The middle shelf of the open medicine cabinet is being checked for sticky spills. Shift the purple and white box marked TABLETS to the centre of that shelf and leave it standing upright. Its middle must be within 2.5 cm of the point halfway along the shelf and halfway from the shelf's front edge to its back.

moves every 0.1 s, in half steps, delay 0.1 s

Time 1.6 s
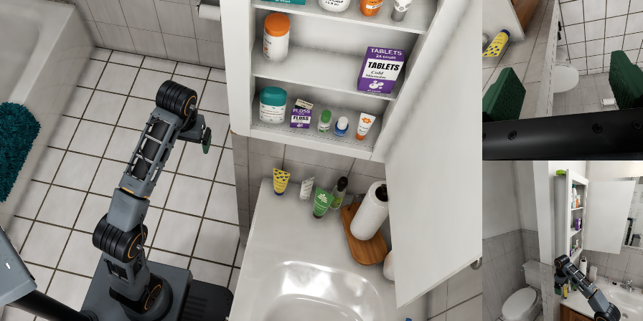C563 R453767400500600500403500523094e419761336

hold
R500498500
R500490500e500490500
R500480500e500478500
R500470500e500468498
R500462500e500462500
R500452500e500458502
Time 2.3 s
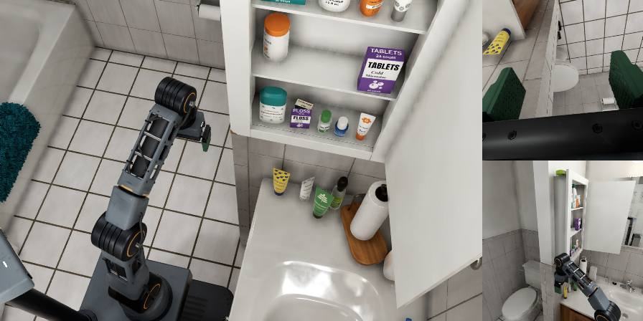C563 R453763400500600500403500523094e419757336

R500444500e503456505
R500448500e503456505
R500456500e500458502
R500458500e500458500
R500456500e500458500
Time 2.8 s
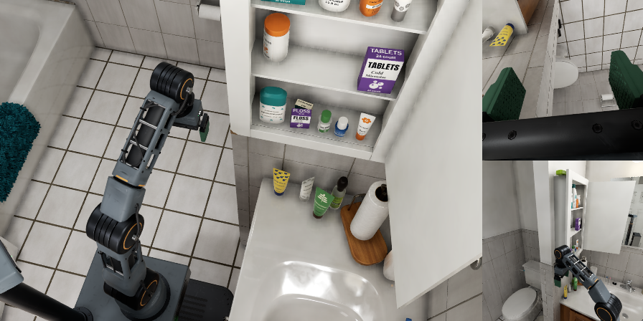C563 R453750400500600500403500523094e420746337

R500458500e500456500
R500458500e500456500
R500458500e500456500
R500456500e500456500
R500458500e500456500
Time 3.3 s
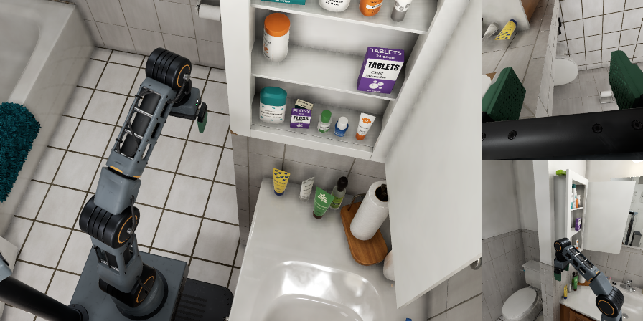C563 R453739400500600500403500523094e420735337

R500456500e500458500
R500458500e500456500
R500458500e500456500
R500458500e500456500
R500456500e500456500
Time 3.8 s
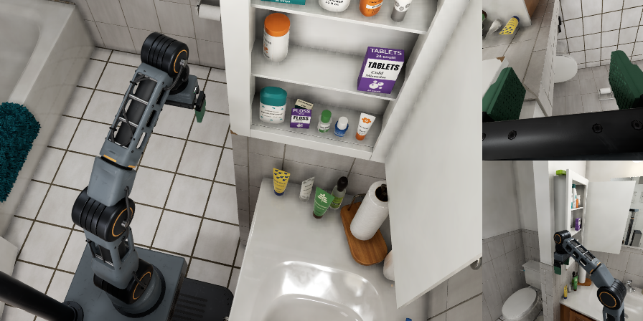C563 R453728400500600500403500523094e420724337

R500458500e500456500
R500458500e500456500
R500458500e500456500
R500456500e500456502
R500456500e500456502
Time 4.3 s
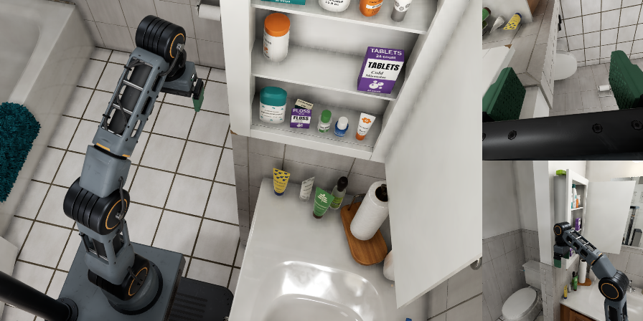C563 R453717400500600500403500523094e419712337

R500458500e500456500
R500464500e497456496
R500474500e496460493
R500484500e497474495
R500492500
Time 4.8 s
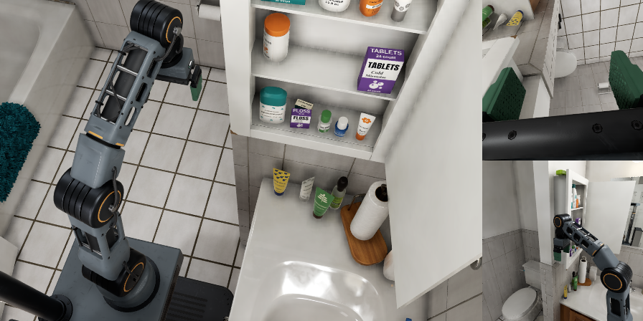C563 R453707400500600500403500523094e419701336

hold
hold
hold
R514490479507494486500
R530480455516486468500
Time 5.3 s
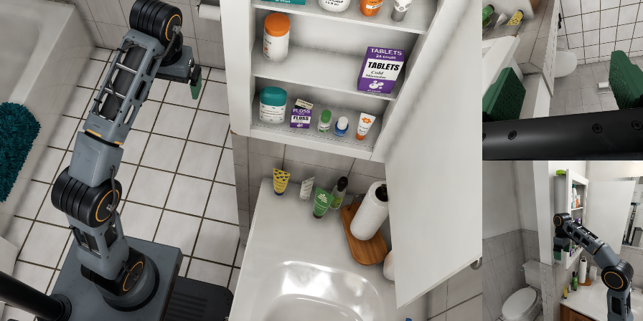C563 R453706400500600500403500523094e419700336

R545468430522474447500
R559460420519466433500
R566454425511462422500
R568452433500462418500
R568452443487462419500
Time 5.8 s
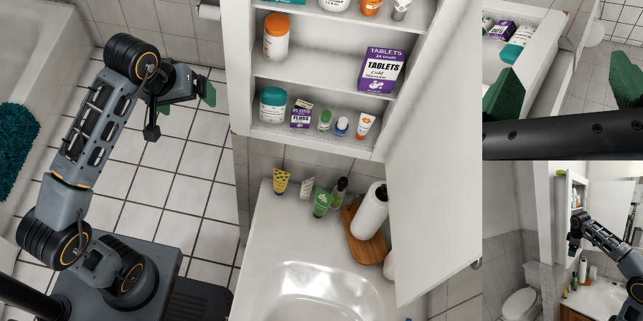C563 R465699385542589520410542503094e406700314

R568452451478466421500
R568452464466468423500
R568450472458472425500
R569452480451476428500
R567454488445478432481
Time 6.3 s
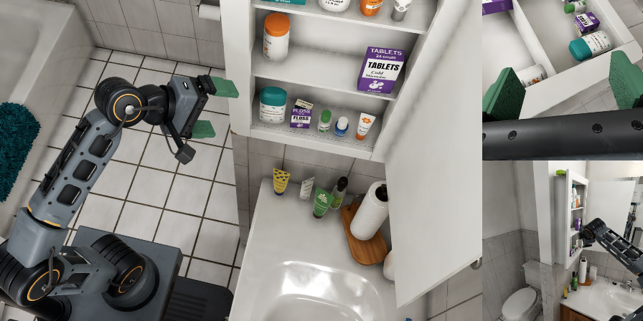C563 R483687373584549526461585466094e396704302

R567456496440480435500
R566456503436484438500
R565458509433486440500
R564458515431486443500
R566460521429486445500
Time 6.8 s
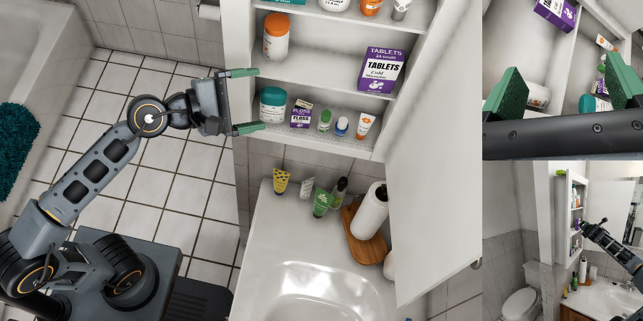C563 R500675373596510526515561422081e394703307

R564462526432486449500
R552470524444490458500
R536480517461494469500
R518488509478496482500
hold
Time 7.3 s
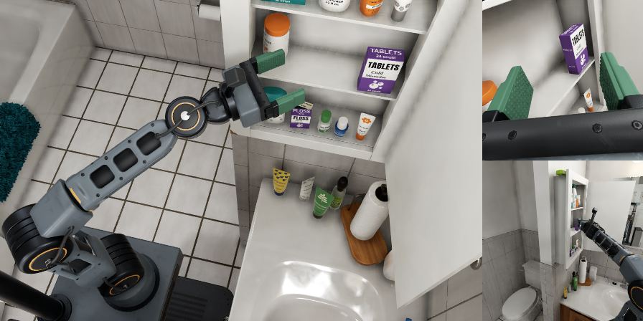C563 R514667378592488537537504407075e400700316

hold
hold
hold
R522510508500502502469
R545520519499502504500
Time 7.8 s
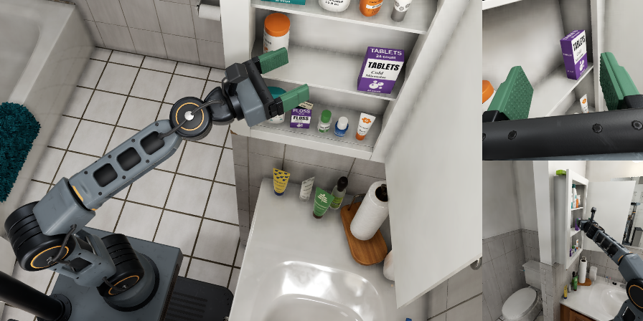C563 R515667379591486538538500408075e401700317

R568534531497502505500
R579542535497502505500
R581544536497500507500
R581540536
R574532534500500502500
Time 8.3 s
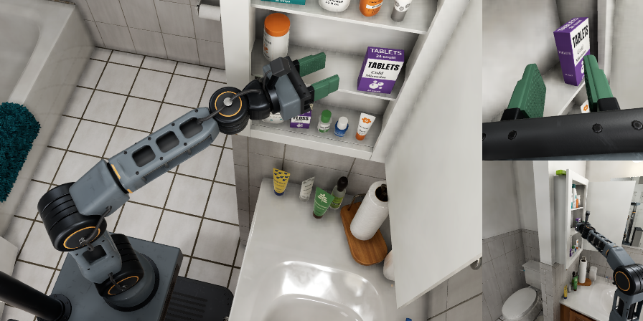C563 R533676387592492537537500407044e414699325

R565522527
R549510519
R533504512
R515500505
hold
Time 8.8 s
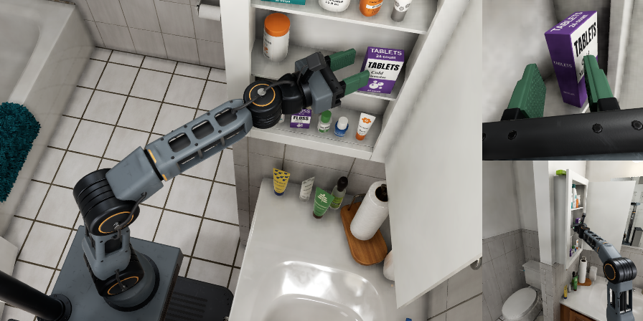C563 R546681393593492537537500407044e428701333

hold
hold
R506496501500506498500
R512496500500512498500
R516498499500514500500
R516498497500510500500
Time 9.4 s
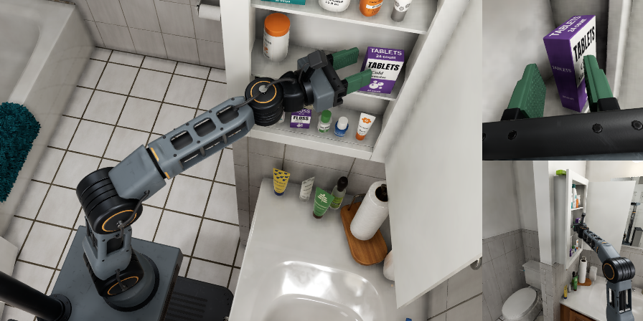C563 R548680393594491533533500406044e430701334

R514498497500508500500
R512498498500508498500
R508500500
R506500499502504500500
hold
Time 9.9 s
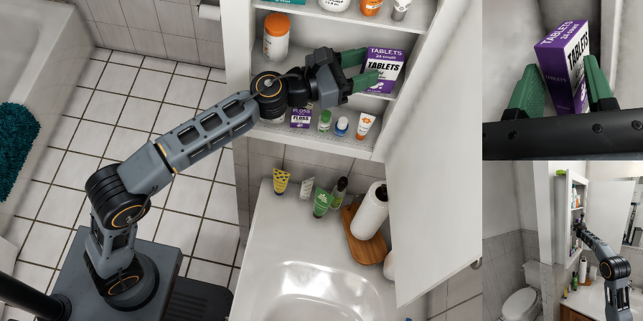C563 R551680393596491526526499403044e433702336

R502500500
hold
R500500500500500500495
hold
hold
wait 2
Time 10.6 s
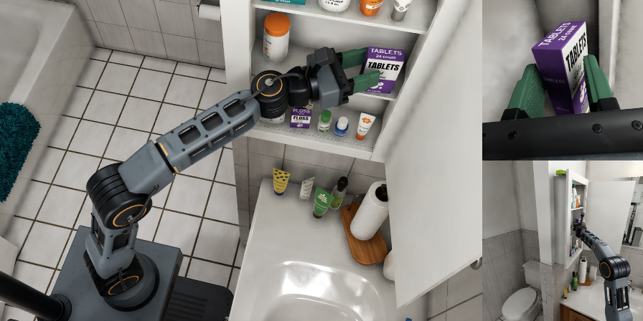C563 R551680392596491525525500403044e433703336

R500500500500500500495
hold
R500500500500500500495
hold
R500500502500500500495
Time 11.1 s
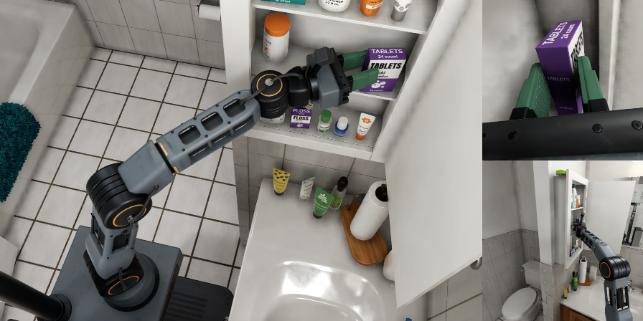C563 R551680392596491525525500403031e433703336

hold
R500500500500500500495
hold
hold
hold
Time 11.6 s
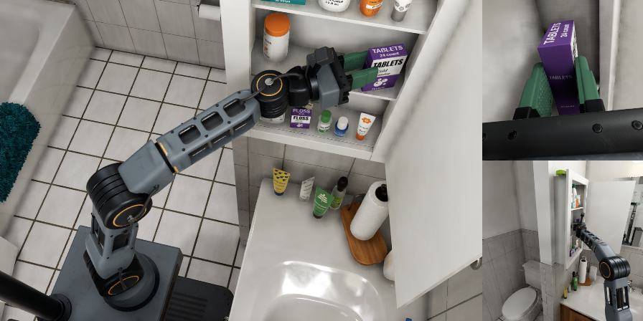C563 R551680392596490525525500403028e433703337

hold
R498498502
R495496503
R489492508
R482488512
R484488510
R491494504
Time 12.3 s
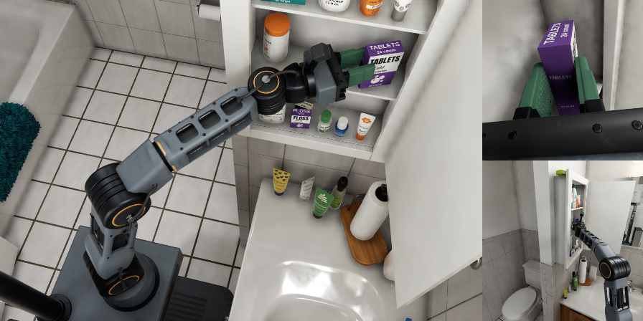C563 R549678394596491525525500403028e432702337

hold
R500500500
hold
R492498502500496500500
R480498504500488500500
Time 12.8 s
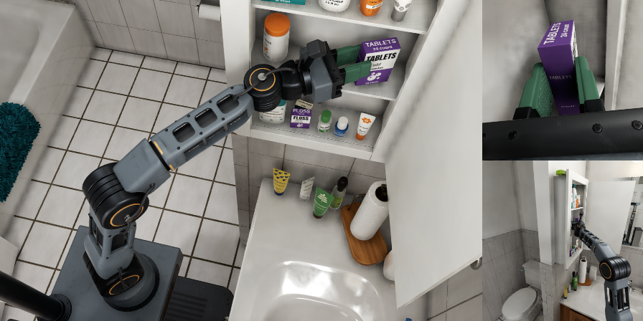C563 R548677394596491525525500403028e432702336

R463498508500482500500
R446498515500478500500
R437502521498478500500
R439506523498480500500
R449508519500486500500
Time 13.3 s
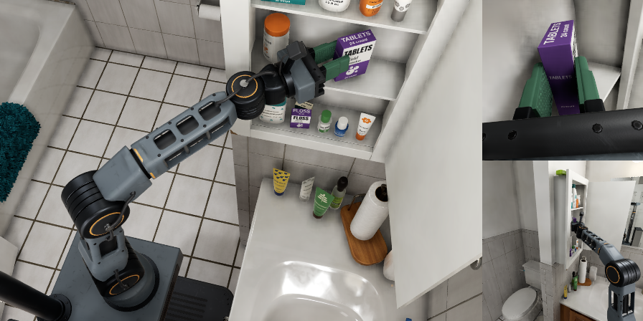C563 R536677398591491541541500409028e424700331

R464510515500492500500
R478512511500496500500
R489510506
R495506503
R498502500500498500500
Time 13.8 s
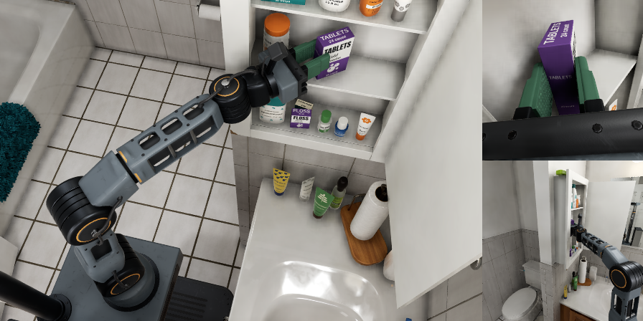C563 R529680401589490546546500411028e418699328

hold
R500502500
hold
R500502500500500502518
hold
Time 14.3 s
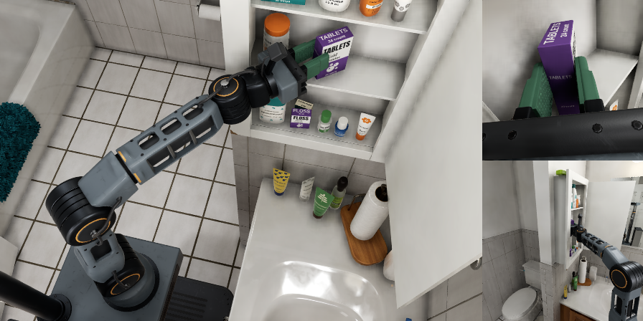C563 R529680401588490546547500411028e418699328

hold
hold
hold
hold
hold
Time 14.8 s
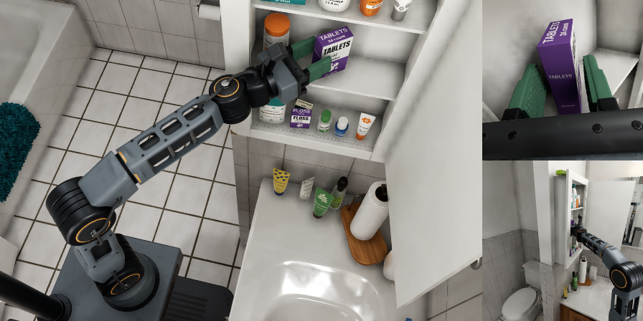C563 R529680401588491546547500412046e418699328

hold
R497500496
R492500491
R483498479500502500500
R474500462
R464500446500502500540
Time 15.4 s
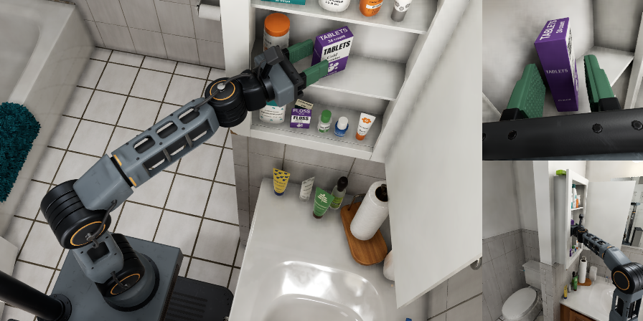C563 R526680398588491546546500411046e416699326

R458500435500504500540
R460500437500506500540
R471502447500508500540
R483502465500506500538
R492502483
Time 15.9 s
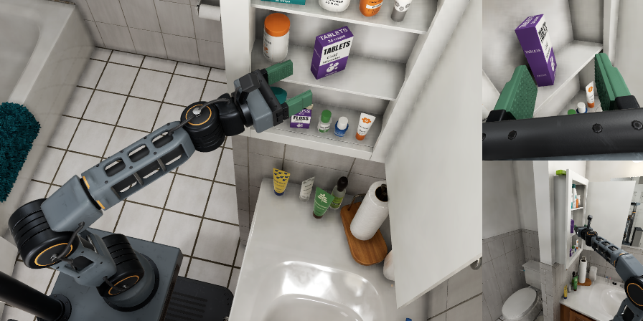C563 R517680383590490542542500409070e403700318

hold
hold
hold
hold
hold
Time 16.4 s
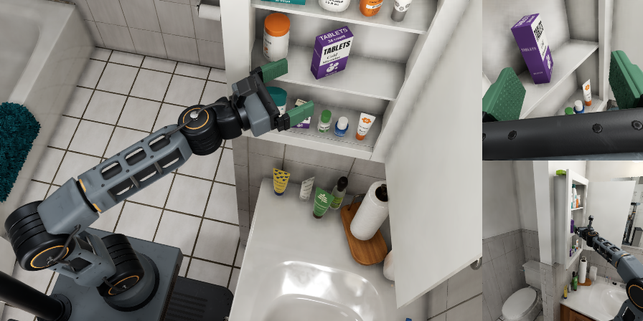C563 R517680382591491541541500409094e401700317

hold
hold
hold
hold
hold
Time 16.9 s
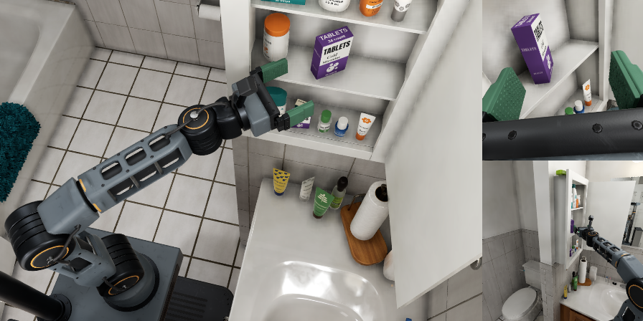C563 R517680382591491541541500409094e401700317

done
